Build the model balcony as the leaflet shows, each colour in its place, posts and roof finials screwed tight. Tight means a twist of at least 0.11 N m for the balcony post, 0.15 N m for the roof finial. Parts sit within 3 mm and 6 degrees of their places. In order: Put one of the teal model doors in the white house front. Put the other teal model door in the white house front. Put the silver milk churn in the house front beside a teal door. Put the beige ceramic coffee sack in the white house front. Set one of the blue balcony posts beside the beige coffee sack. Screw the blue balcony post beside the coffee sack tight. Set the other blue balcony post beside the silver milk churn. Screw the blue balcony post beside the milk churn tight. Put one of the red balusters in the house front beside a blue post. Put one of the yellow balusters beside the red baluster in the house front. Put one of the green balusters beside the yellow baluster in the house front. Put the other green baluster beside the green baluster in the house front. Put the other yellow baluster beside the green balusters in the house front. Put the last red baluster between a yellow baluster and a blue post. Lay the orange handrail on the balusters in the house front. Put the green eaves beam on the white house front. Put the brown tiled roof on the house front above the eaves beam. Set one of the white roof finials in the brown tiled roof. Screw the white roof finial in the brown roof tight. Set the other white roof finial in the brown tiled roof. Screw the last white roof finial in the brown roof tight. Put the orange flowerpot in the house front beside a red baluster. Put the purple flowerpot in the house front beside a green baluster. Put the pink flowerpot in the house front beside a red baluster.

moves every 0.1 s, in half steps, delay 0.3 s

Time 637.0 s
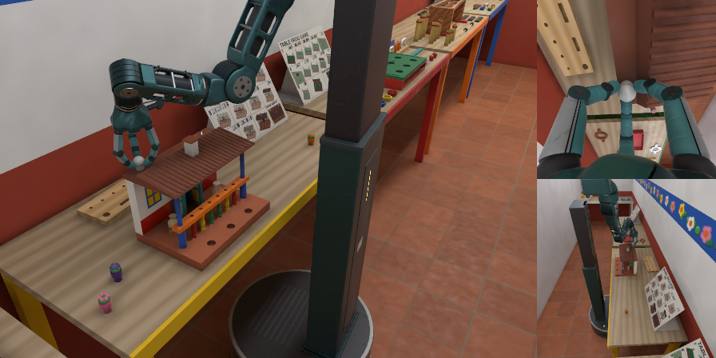C532 R418635490501600500539500408023t500480652i518510652m483510652e477592510

Ri501500500m499500500
Rt500498500i501501500m499501500
Rt500498500i502501500m498501500
Rt500498500i502501500m498501500
Rt500498500
hold
Rt500499500
hold
R500500500500490500500m499500500
R500500500500470500500
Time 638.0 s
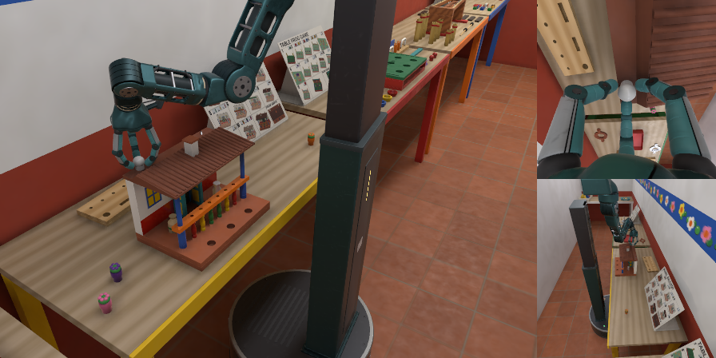C532 R418635490501600500539500408031t500476653i521512653m479512653e477592510

R500500500500446500500
R500500500498428500500
R500500500498420500500
R500500502500418500500
